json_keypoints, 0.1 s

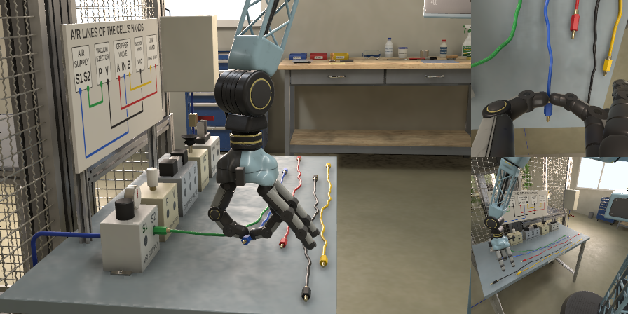R 707 327 68, -2 1 -100, -93 36 2, 0, tips 0 -14 158, 30 117 163, 0 10 160, -30 117 163. Base. Camera 874 1393 493, -13 -96 -24, -99 14 -2
{"arm": {"points": [709.0, 326.3, 188.4, 716.5, 323.6, 68.2, 697.7, 330.8, 68.6], "thumb": [0.0, -13.8, 158.0], "index": [30.3, 117.4, 163.1], "middle": [0.0, 9.7, 160.2], "ring": [-30.3, 117.2, 163.0]}, "base": [0.0, 0.0, 0.000]}

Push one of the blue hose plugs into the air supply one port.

{"arm": {"points": [721.3, 323.7, 221.1, 727.2, 318.3, 101.0, 710.4, 329.1, 101.3], "thumb": [0.0, -8.0, 154.8], "index": [30.3, 113.4, 166.1], "middle": [0.0, -1.3, 154.2], "ring": [-30.3, 113.2, 166.0]}}
